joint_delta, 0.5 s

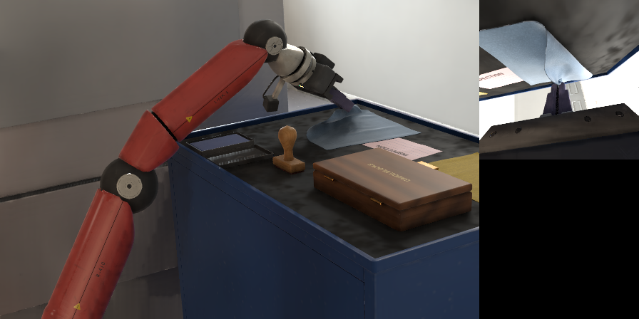R joints 27 27 -40 35 27 74 -7, 525 -431 1017, 55 -52 -65, 69 72 0, 2. Torso joints 187. Camera -946 -713 1412, 90 31 -32, 30 -95 -7

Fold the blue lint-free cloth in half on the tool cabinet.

R472507419508408518648502
